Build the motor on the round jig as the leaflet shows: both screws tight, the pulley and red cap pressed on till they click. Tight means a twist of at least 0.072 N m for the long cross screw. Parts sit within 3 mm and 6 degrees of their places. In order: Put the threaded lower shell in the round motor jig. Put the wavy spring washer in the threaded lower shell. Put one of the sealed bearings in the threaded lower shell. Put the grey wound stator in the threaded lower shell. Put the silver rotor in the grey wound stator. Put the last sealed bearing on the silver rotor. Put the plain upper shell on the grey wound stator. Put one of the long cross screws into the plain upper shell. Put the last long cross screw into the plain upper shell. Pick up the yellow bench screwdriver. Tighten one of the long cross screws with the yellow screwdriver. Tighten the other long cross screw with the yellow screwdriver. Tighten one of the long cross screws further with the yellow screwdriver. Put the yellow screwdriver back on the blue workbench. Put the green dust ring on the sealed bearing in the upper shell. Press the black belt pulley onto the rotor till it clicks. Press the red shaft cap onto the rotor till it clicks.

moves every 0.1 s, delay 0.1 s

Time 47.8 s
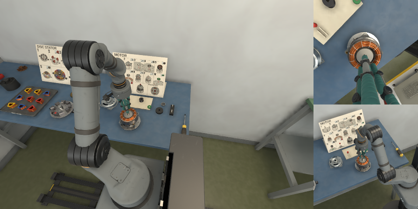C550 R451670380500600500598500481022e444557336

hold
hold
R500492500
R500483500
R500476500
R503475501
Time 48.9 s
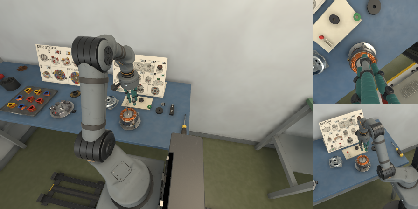C550 R464661389500600500598500482032e451556338

R547520532501499500500
R546523532
R545525532501499500500
R544528531
R543531529501499499500
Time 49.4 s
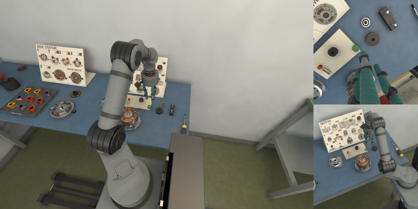C550 R490673406500600499599500483042e469569357

R540534527
R534536525502499500500
R524533518
R513527510
R504514504
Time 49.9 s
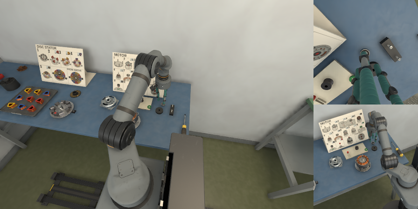C550 R508691417499600499599500485042e485588371

R500504501
hold
hold
R502512501
R503522502
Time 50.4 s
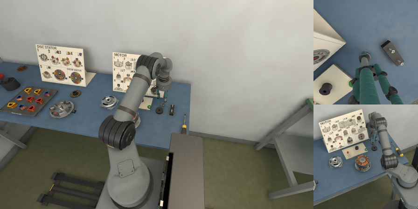C550 R509693418500600500599500485042e487590372

R502522502
R501516501
R500509499
hold
hold
